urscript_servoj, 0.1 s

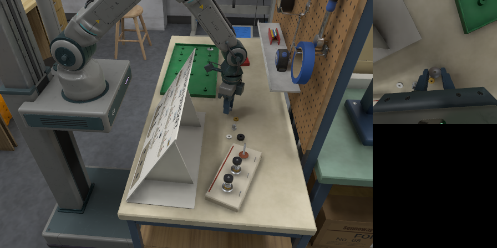R joints 5 43 11 104 -13 35 35, 570 28 855, 0 0 -100, 36 93 0, 29. Torso joints 541. Base. Camera 504 -848 1546, -8 74 -66, 100 9 -1
servoj([0.0927, 0.7488, 0.1960, 1.8083, -0.2355, 0.6089, 0.6188])
rq_move(188)
set_torso([0.541])
set_base([0.000, 0.000, 0.0000])

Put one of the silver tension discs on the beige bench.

servoj([0.0927, 0.7572, 0.1936, 1.8072, -0.2371, 0.6017, 0.6183])
rq_move(233)
set_base([0.000, 0.000, 0.0004])
